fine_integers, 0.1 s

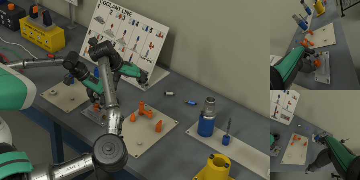R 558 -6 277, 0 0 -100, 100 0 0, 96, tips 15 -12 123, 21 106 124, 4 106 125, -13 107 122, -28 104 102. L 535 193 57, 0 0 -100, -73 68 0, 3, tips 0 -34 124, 30 -60 126, 7 -43 70, -10 -40 64, -22 -40 57. Camera -70 -1083 1249, 41 67 -62, 86 -50 3
55761,-614,27731,-22210,-22213,6,9600,1492,-1201,12307,2112,10562,12425,393,10631,12533,-1256,10666,12164,-2816,10434,10224,53485,19341,5709,12567,-28789,64,255,49,-3409,12426,3041,-6001,12593,686,-4328,7022,-963,-4023,6353,-2179,-4037,5697

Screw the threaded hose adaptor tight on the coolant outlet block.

55757,-603,27740,-22207,-22218,-3,9600,1492,-1200,12307,2112,10562,12425,393,10631,12533,-1256,10666,12164,-2816,10434,10224,53492,19379,5695,12560,-28794,60,703,-208,-3000,12437,3143,-6349,12597,687,-4332,7000,-966,-4025,6290,-2154,-4039,5656
